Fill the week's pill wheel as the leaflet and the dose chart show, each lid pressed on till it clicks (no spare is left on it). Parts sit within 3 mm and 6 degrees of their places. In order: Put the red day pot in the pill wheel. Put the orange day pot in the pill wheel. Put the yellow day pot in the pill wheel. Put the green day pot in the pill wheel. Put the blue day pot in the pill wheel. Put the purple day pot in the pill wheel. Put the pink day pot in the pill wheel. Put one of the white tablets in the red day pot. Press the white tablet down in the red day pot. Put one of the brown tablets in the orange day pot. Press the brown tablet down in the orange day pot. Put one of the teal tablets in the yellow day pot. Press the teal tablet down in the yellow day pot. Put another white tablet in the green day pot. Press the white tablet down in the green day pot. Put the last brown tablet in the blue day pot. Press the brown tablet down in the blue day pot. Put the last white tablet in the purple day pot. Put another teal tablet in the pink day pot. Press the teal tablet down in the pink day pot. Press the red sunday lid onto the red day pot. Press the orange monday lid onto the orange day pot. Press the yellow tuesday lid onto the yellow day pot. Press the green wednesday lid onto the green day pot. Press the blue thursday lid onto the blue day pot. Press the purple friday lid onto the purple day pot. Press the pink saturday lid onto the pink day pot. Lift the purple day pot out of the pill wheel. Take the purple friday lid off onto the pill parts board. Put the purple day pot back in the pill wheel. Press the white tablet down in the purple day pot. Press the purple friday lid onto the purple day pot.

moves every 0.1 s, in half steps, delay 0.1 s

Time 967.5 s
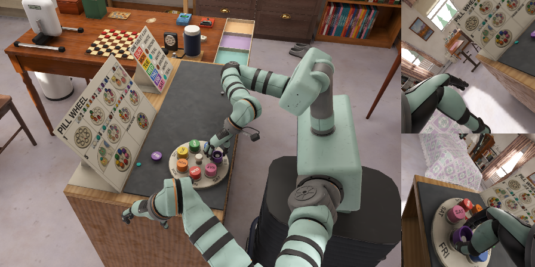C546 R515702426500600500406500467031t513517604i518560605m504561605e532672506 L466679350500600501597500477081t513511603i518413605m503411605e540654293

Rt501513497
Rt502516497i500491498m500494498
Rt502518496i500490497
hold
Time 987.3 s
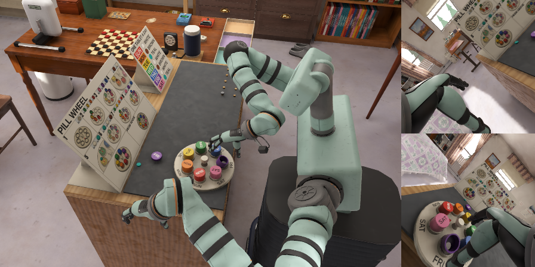C546 R521694423483599503403483515081t513489603i517586605m503588605e532639488 L466679350500600501597500477081t513511603i518413605m503411605e539654293

hold
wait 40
R504500501500496502500t500507501i500499500m500498500
R506502501499494504500t500512501i500493500m500492500
R506504501499494504500t500515501i500490500m500488500
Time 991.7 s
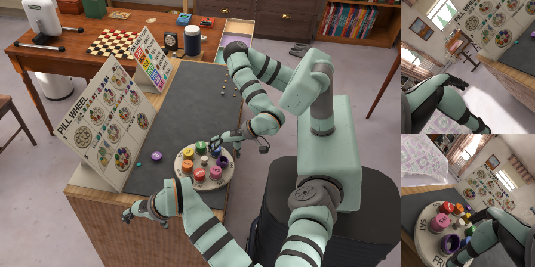C546 R521695423482598503403482513081t513493604i517585606m503589605e532639488 L466679350500600501597500477081t513511603i518413605m503411605e539654293

R504504501499494504500t500513500m500488500
R506504501501494504500t500505500i500492499m500488500
R506504501501496504500t500506500i500496500m500495500
R506504501499496504500i500495500m500495500
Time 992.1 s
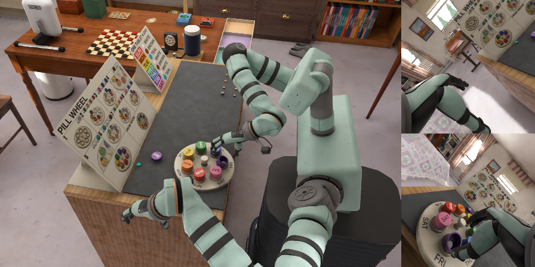C546 R521696423479598502403479509056t513506604i517574605m503574605e531641488 L466679350500600501597500477081t513511603i518413605m503411605e539654293

R506504501499494504500t500506500i500498500m500499500
R506504501501494504500t501516498i500491499m500495499
R504504501501494504500t500502500i500499500m500499500e492524506
R506504501499494504500t500497500i501500500m500498500
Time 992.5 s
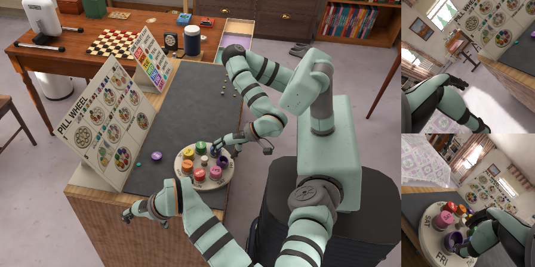C546 R522697423476597501403476505040t513516604i517567605m503570605e531643489 L466679350500600501597500477081t513511603i518413605m503411605e539654293

R506504501499494504500
R506504501501494504500i500501500
R504504501501494504500
R502508500
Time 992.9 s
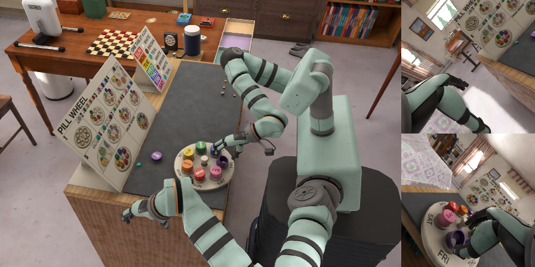C546 R522699423473596500404473501047t513510604i518569605m503570605e530646489 L466679350500600501597500477081t513511603i518413605m503411605e539654293

R500514502
R498518501
R498516501
R498514501
